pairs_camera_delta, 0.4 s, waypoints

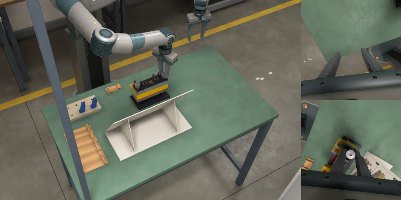R 73 -142 1886, -1 64 77, 78 49 -39, 29. L 264 -364 2031, -2 64 77, -96 21 -20, 68. Base. Camera 1506, 2 -64 -77

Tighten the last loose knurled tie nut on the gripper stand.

R: position x=-2 y=+0 z=-1 rotation rx=-0.7 ry=+23.8 rz=+29.6 grip=-10 | L: position x=+0 y=+0 z=+0 | base forward=+0 left=+0 turn_left=+0.0
